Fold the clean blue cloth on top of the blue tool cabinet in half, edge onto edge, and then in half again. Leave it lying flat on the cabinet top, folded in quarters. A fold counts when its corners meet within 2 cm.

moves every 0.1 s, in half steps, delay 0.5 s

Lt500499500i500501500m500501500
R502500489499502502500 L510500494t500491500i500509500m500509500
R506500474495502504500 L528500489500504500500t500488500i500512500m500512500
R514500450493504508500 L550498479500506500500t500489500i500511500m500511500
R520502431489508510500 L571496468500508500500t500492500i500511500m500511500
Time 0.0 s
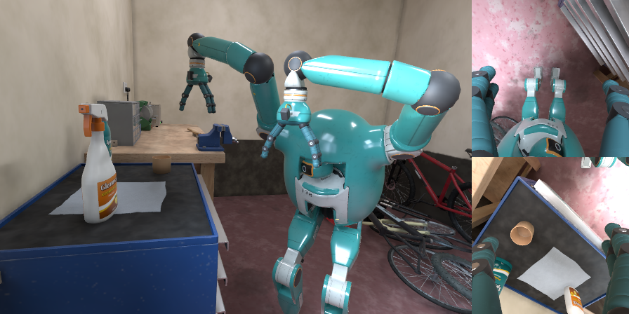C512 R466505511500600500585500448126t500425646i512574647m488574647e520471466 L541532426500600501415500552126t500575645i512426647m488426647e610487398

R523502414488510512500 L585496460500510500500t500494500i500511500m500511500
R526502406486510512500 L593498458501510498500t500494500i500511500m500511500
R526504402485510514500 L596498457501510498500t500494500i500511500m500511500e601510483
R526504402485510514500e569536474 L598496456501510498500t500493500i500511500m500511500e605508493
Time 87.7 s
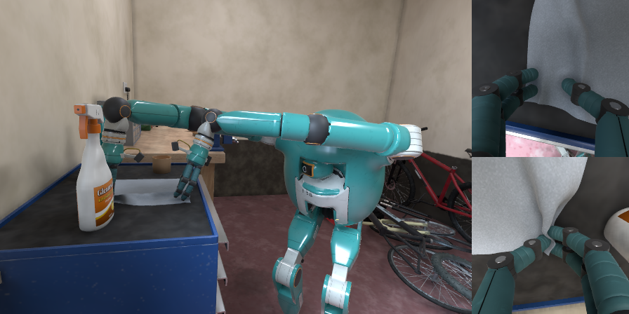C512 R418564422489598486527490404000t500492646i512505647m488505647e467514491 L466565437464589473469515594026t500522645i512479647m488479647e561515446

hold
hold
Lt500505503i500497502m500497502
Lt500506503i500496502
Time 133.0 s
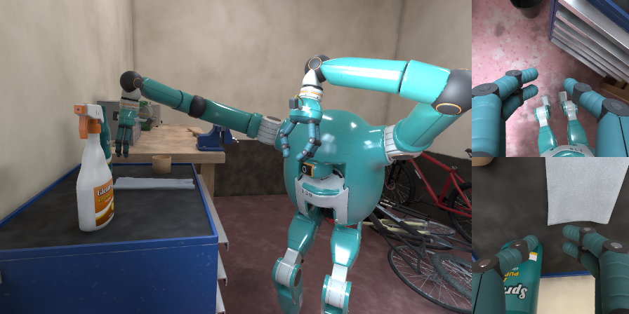C512 R409543475486599498520500402030t500476646i512523647m488523647e462505533 L549529421480596482429498570030t500524645i512477647m488477647e624487394

L550496467502490497500
L530498481502494497500
L514498492
hold
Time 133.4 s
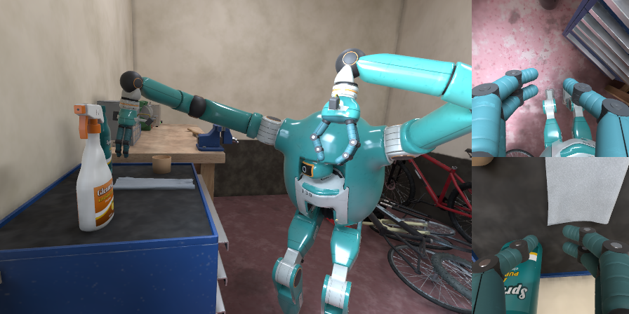C512 R409543475486599498520500402030t500476646i512523647m488523647e462505533 L570528408486597482419499559030t500524645i512477647m488477647e643489391

hold
R518502501 L498500499
R539504505
R563508507499500502500
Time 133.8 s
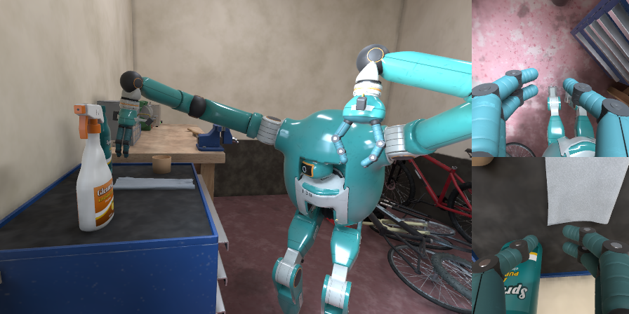C512 R409543475486599498520500402030t500476646i512523647m488523647e462505533 L576527404488598483417500556030t500524645i512477647m488477647e651490392

R583512510
R598512512499500502500
R604514513
R604514513500500500500
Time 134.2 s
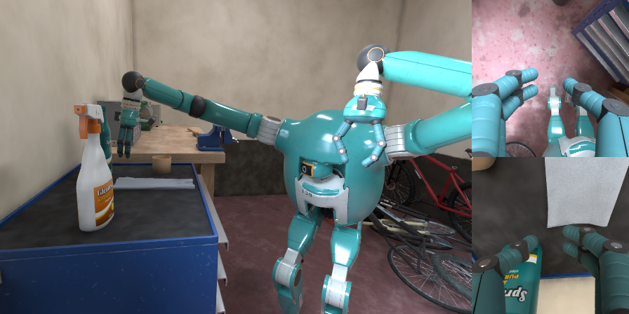C512 R415544475486599498520500402030t500476646i512523647m488523647e462505536 L575527404489598483417500556030t500524645i512477647m488477647e651490392

R605514511500500500500
R599516510500500500500
R587518510500500500500
R571522510
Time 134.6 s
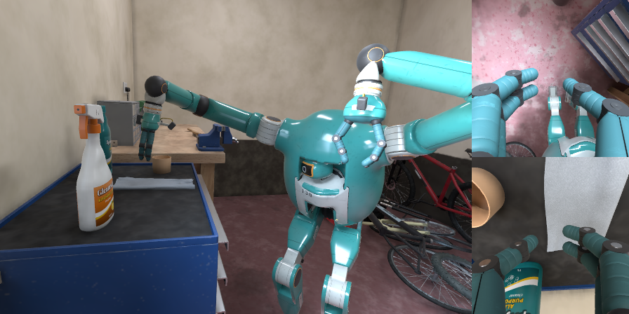C512 R436547478484599497520500402030t500476646i512523647m488523647e466503549 L575527404489598483417500556030t500524645i512477647m488477647e651490392

R558528509
R542528508
R529522506
R515512502
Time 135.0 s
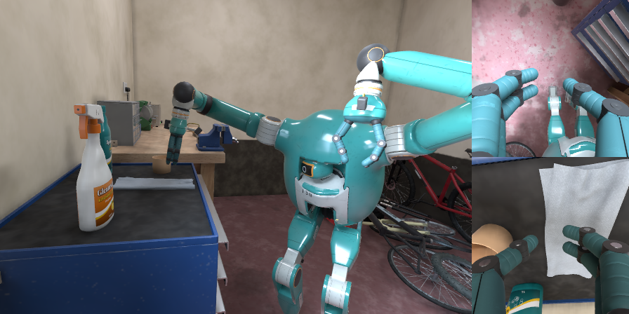C512 R454550480482598497520500402030t500476646i512523647m488523647e468502556 L575527404489598483417500556030t500524645i512477647m488477647e651490392

hold
hold
hold
R502514508500500504500
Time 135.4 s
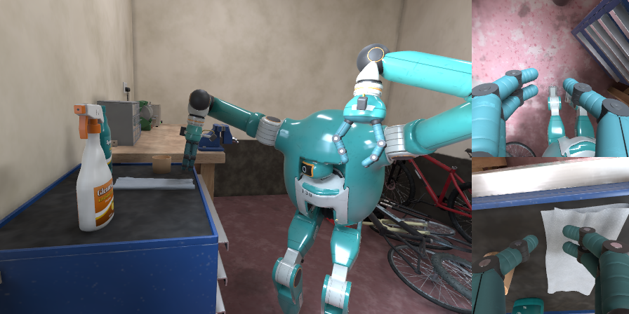C512 R464556482483598497520500402030t500476646i512523647m488523647e470502558 L575527404489598483417500556030t500524645i512477647m488477647e651490392

R504528516498500511500
R505532519498500511500
R503528514499498506500
R501524505
R502520501499500502500
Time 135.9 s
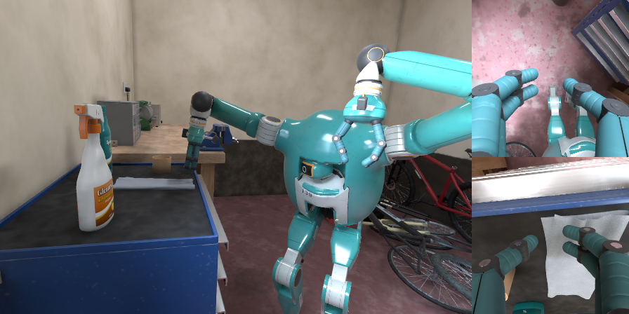C512 R464558483481598497520500402030t500476646i512523647m488523647e470502559 L575527404489598483417500556030t500524645i512477647m488477647e651490392

R500512500
hold
Ri500501501
hold
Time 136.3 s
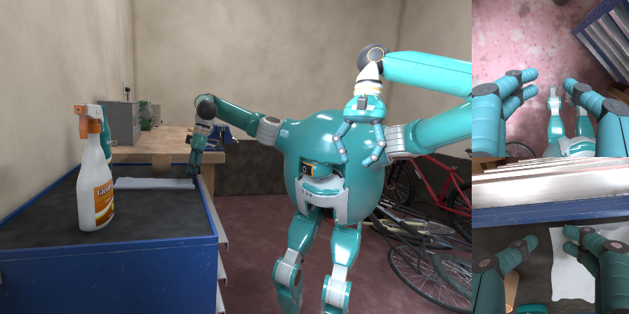C512 R465564485477597495521500402030t500476646i512523647m488523647e472501562 L575527404489598483417500556030t500524645i512477647m488477647e651490392

hold
R499506506i500502502
R498506511
R496506514
R495508516
R495508516i500498500
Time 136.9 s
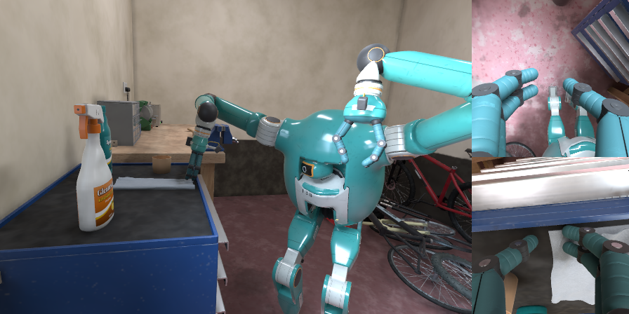C512 R465564485476597494520499402029t500476646i512522646m488523647e472501563 L576527404489598483417500556030t500524645i512477647m488477647e651490392

R498508515i500497500
R498508515i500496500
R498508515i500496500
Ri500495500
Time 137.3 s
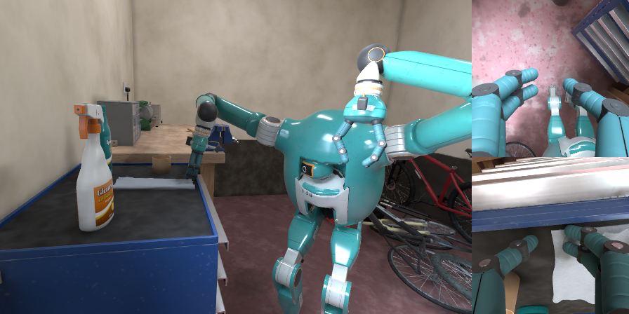C512 R464564487476597494520499402031t500476646i512526647m488523647e474501565 L576527404489598483417500556030t500524645i512477647m488477647e651490392

hold
Ri500495500
Ri500495500
Rt500496500i500499500m500504500
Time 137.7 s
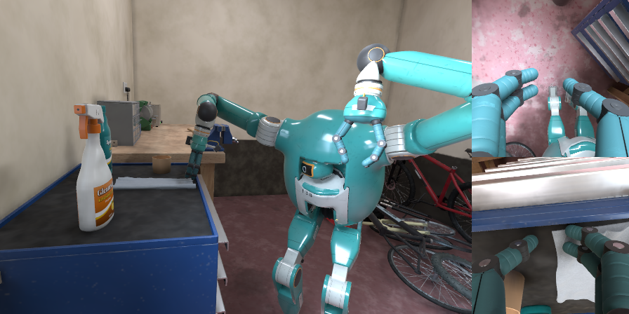C512 R464564489476597494520499402031t500476646i512526647m488523647e475500567 L576527404489598483417500556030t500524645i512477647m488477647e651490392

R498502503t500487500i500510500m500513500
R498496503t500480500i500520500m500520500
R499488502t500475500i500533499m500525500
R501482498t500479500i500532498m500522500
R501486494501500498500i500516499
R501494487501502494500i500503500
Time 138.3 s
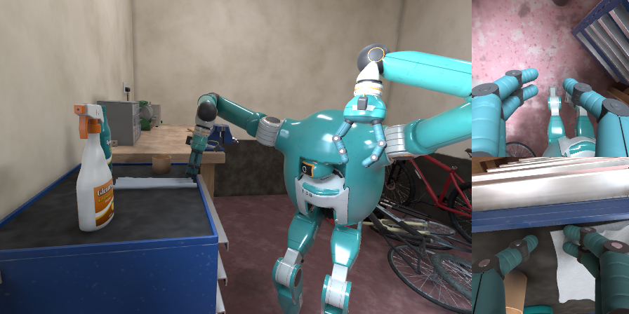C512 R464564490476597494520499402034t500473646i512524647m488525647e475500568 L576527404489598483417500556030t500524645i512477647m488477647e651490392

R500498484501502491500
R501500482500502493500
R501500482500502493500i500498500
R500500484500502493500i500499500
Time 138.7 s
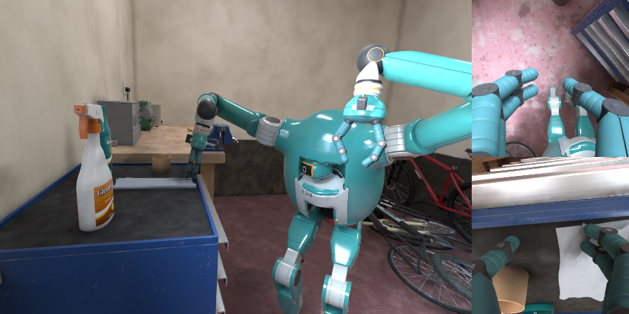C512 R464562490476597495520500402091t500447646i512557646m488552647e475500567 L575527404489598483417500556030t500524645i512477647m488477647e651490392

R500500484500502493500
R500500484501502494500
R500500484501502494500
R501500482501502491500
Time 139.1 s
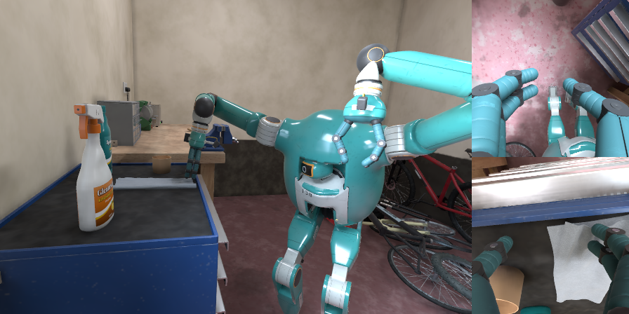C512 R464561486481598496519499402095t500444646i512557646m488556647e472501563 L575527404489598483417500556030t500524645i512477647m488477647e651490392

R501500482501502491500
R500500484500502493500
R500500484500502493500
R500500484500502493500
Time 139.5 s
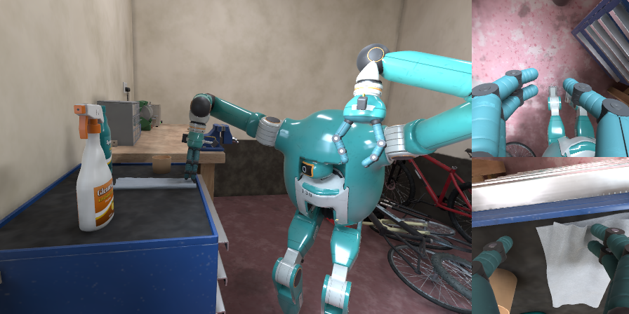C512 R464561483487599496517499402095t500443646i512556646m488556647e470502559 L575527404489598483417500556030t500524645i512477647m488477647e651490392

R501500482500502493500
R500500484500502493500
R500500484500502493500
R501500487
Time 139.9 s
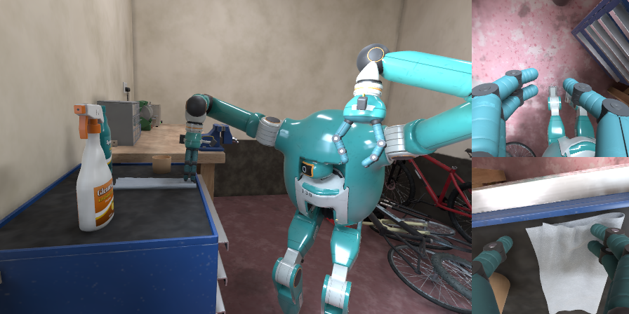C512 R465561479493600497516498401095t500443646i512556646m488556647e468503555 L575527404489598483417500556030t500524645i512477647m488477647e651490392

R501500491499500497500
hold
hold
hold
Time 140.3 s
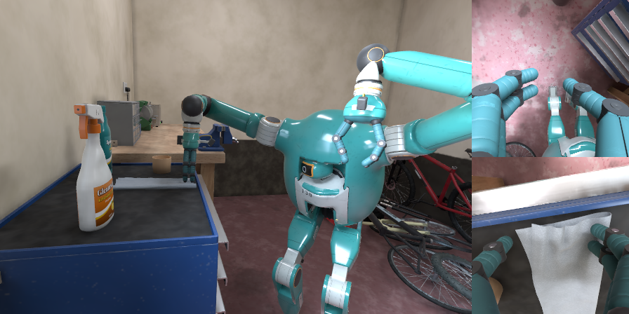C512 R465561476498600497514497401095t500443646i512556646m488556647e466504552 L575527404489598483417500556030t500524645i512477647m488477647e651490392

R500506500
R500514500
R501518498498500499500
R501518498
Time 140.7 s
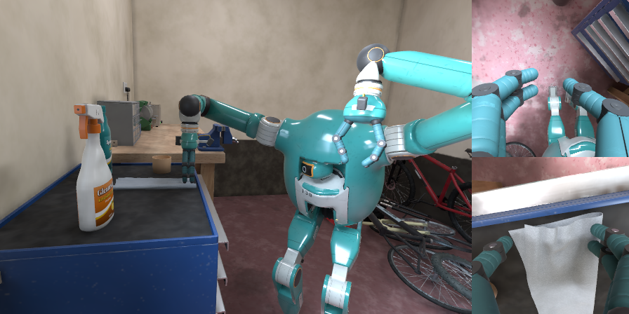C512 R465561474500600497514497401095t500443646i512556646m488556647e466504551 L575527404489598483417500556030t500524645i512477647m488477647e651490392

hold
hold
hold
R500502500497500501500
R500504500496500500500t500499499
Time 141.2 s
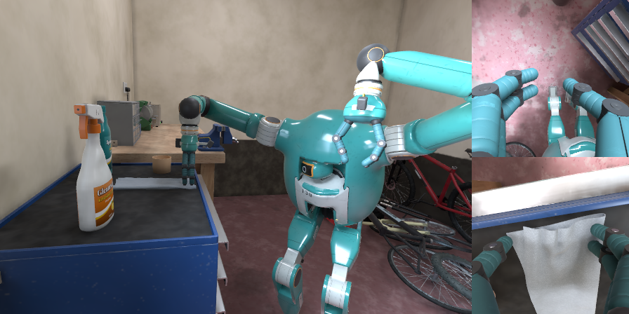C512 R465564474500600496514496401095t500443646i512556646m488556647e466504551 L575527404489598483417500556030t500524645i512477647m488477647e651490392

hold
hold
Ri500491500m500491500
Ri500484501m500485501
Ri500484500m500485500
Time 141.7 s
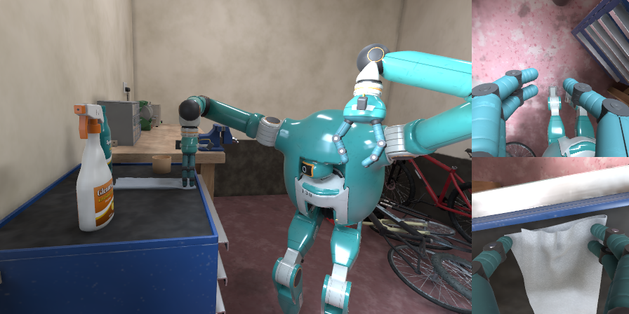C512 R465564474500600495514495401095t500443646i512556646m488556647e466504552 L575527404489598483417500556030t500524645i512477647m488477647e651490392

Ri500489500m500489499
L500500500
hold
hold
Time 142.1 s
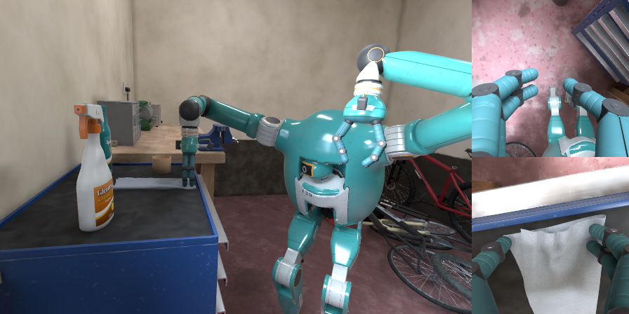C512 R465565474500600495514495401088t500443645i512549647m488548647e466504552 L575527404489598483417500556030t500524645i512477647m488477647e651490392

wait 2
R499490502
R500480504
R500480516501500498500
R498484531504496500500
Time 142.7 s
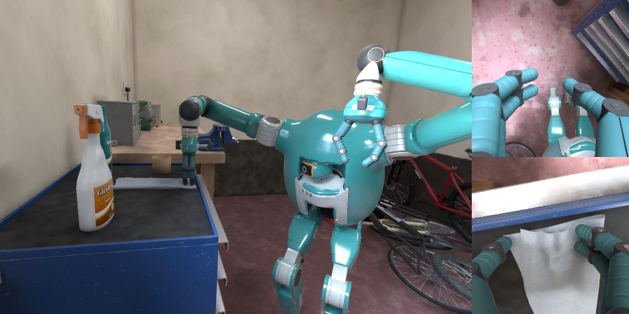C512 R465565474500600495514495401078t500443645i512538647m488538646e466504552 L576527404489598483417500556030t500524645i512477647m488477647e651490392

R495490544507494500500
R495496551508494498500
R496500554508494498500
R497500552508494498500
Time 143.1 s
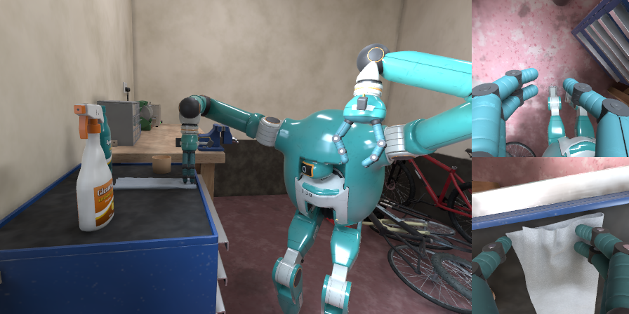C512 R465561476501600495514495401078t500442645i512538647m488538646e467503553 L575527404489598483417500556030t500524645i512477647m488477647e651490392

R497502545507496500500
R495504536e513502524
R494504529
R496504523
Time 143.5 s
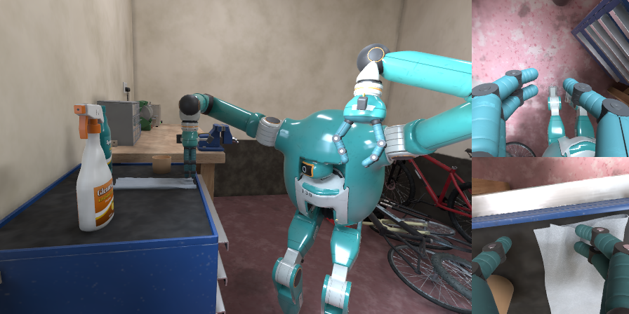C512 R464561486502600500518500402078t500442645i512538647m488538646e471501560 L575527404489598483417500556030t500524645i512477647m488477647e651490392

hold
hold
R500500500
hold
